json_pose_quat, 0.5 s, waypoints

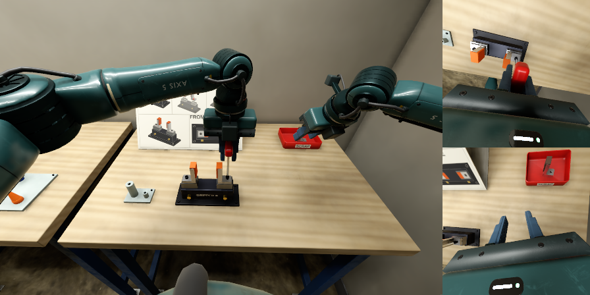R 504 -306 170, 53 6 -85, 9 -100 -1, 38. L 453 -74 164, -1 0 -100, -16 -99 0, 17. Base. Head -8 39. Camera 114 -11 469, 77 -10 -63, -13 -99 0
{"right": {"position": [0.504, -0.306, 0.170], "rotation": [0.019, -0.960, -0.044, -0.276], "gripper": 0.038}, "left": {"position": [0.453, -0.074, 0.164], "rotation": [0.002, -0.997, 0.082, 0.006], "gripper": 0.017}, "base": [0.000, 0.000, 0.000], "head": [-0.132, 0.681]}

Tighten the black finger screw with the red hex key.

{"left": {"position": [0.452, -0.072, 0.164], "rotation": [0.001, -0.881, -0.474, 0.003], "gripper": 0.000}, "head": [-0.134, 0.679]}
